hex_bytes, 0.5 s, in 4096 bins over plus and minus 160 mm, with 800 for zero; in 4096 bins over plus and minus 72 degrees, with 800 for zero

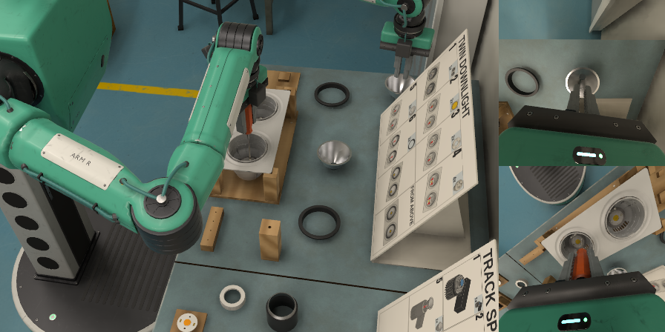R -65 923 959, 0 100 1, 56 -1 83, 25. L 300 987 1173, 0 100 0, 93 0 -36, 9. Base. Camera 1868, -5 74 67, 100 6 0

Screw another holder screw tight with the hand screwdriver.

7FC8027CE7F97FDA55FFF800800800800800800E94800800800
